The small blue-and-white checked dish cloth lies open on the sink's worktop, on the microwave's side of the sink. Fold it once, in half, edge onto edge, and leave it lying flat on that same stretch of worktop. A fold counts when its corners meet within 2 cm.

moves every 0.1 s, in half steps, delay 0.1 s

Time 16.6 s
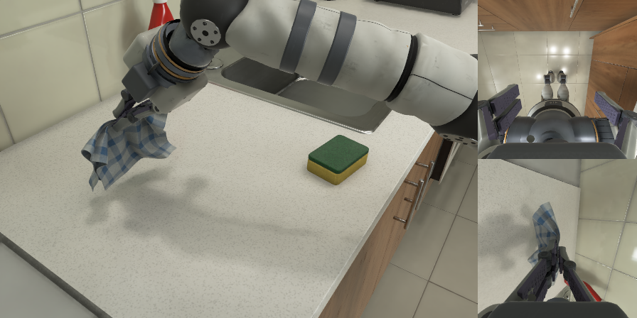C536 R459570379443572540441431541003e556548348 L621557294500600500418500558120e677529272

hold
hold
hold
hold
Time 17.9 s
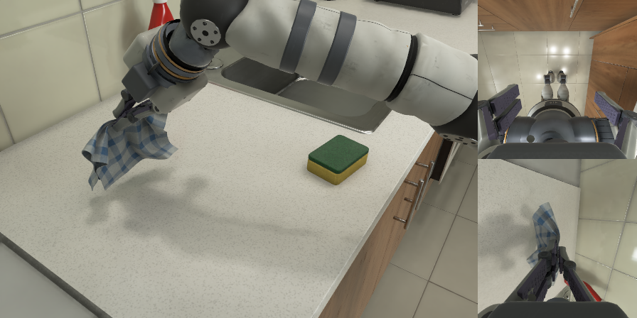C536 R459570379443572540441431541003e556548348 L621557294500600500418500558120e677529272

hold
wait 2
R506506495
R517512487498500499500
R536522474496500495500
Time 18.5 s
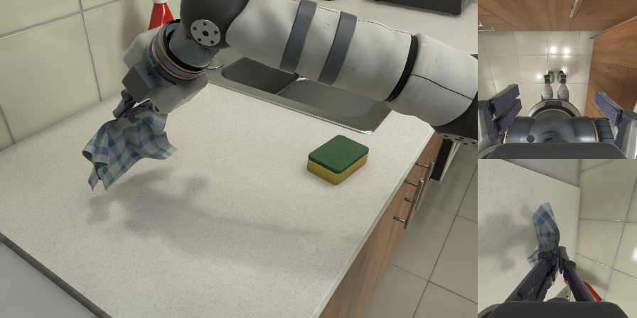C536 R459571379443572540441431541003e557548348 L621557294500600500418500558120e677529272

R550528464496500492500
R560534457494500491500e546488439
R564536455494502491500
R565536453495502489500
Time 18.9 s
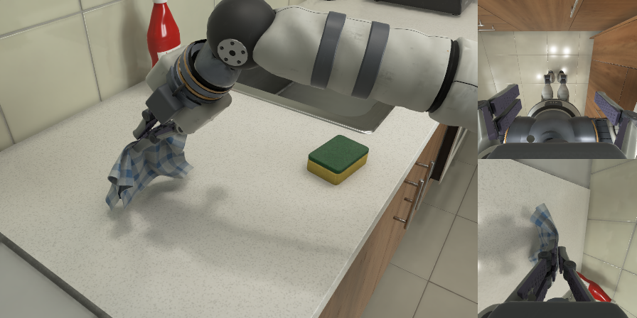C536 R468576373445575538439434543003e565544337 L621557294500600500418500558120e677529272

R567532452495500489500
R569530451494500491500
R569528451494500491500
R565528453496502492500
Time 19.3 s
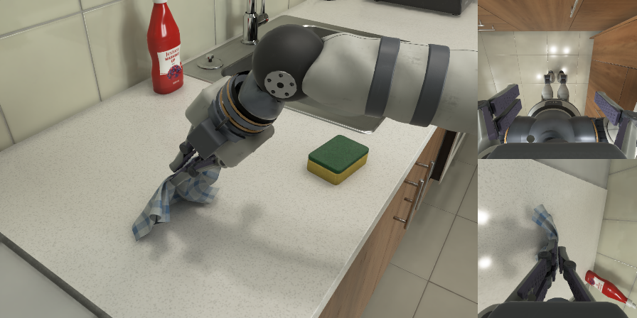C536 R481583363449579535436438545003e576542327 L621557294500600500418500558120e677529272

R561530455497502490500e547506462
R552534461496500492500e538508468
R546538467496500492500
R539542474496500492500
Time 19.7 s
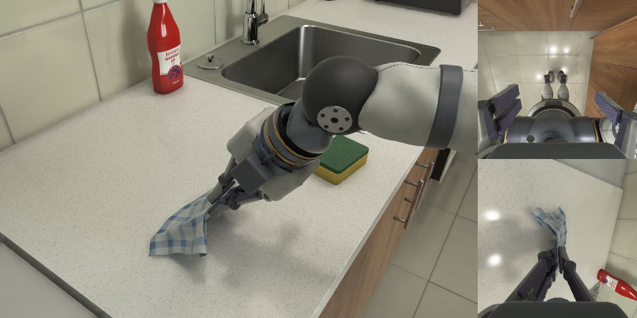C536 R494588355452581533433442547003e586543319 L621557294500600500418500558120e677529272

R535542476496500492500
R531540478495500494500
R528536478496500495500
R522530483496502495500
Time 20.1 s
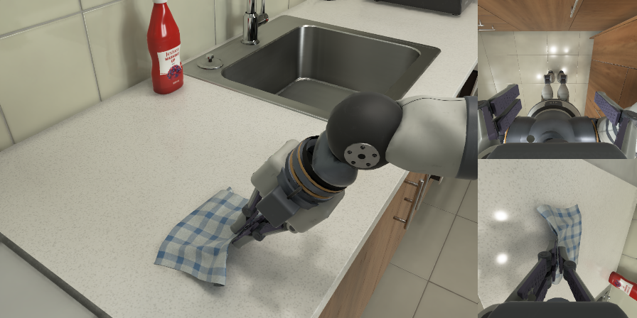C536 R501597350456584531431446548003e592544316 L621557294500600500418500558120e677529272

R514520488
hold
R503502500
hold
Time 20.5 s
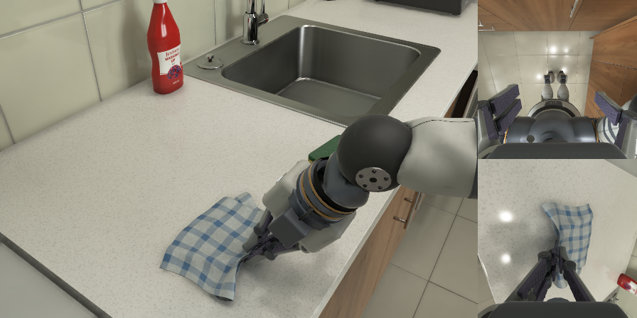C536 R504601347458586530430448550003e594545315 L621557294500600500418500558120e677529272

hold
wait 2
R500498500500500500524
R500494500
R500492500
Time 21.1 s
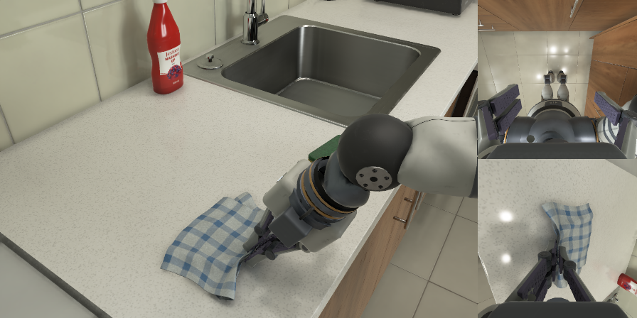C536 R504601347458586530430448550003e594545315 L621557294500600500418500558120e678529272

R500492500
R505494496498500496500
R511492491496500495500
R518484488493502490500
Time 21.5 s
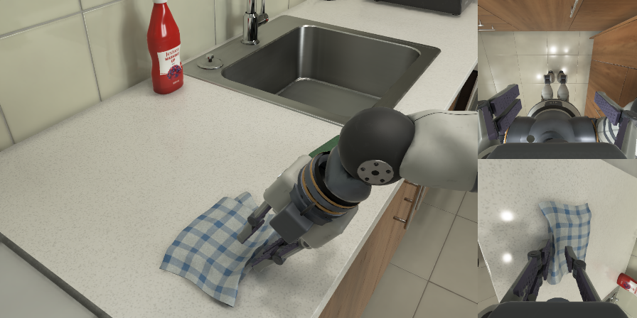C536 R505599347459586529430450550027e594544315 L621557294500600500418500558120e678529272

R519476487488508486500
R509462491486516482500e472488522
R498454499482524480500e453490531
R491454506482530480500
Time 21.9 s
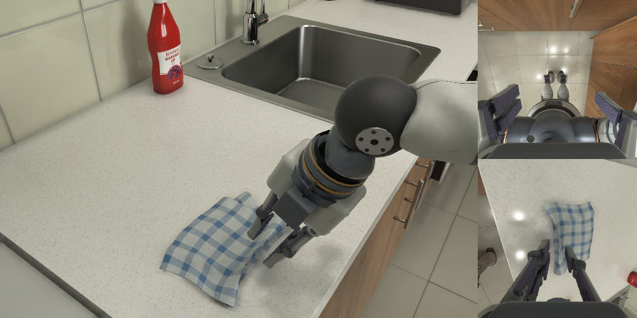C536 R507593345469592525429460559027e593541318 L621557294500600500418500558120e677529272

R488460513483534483500
R486474520485536490500
R484488526487540493500
R483496527491540496500
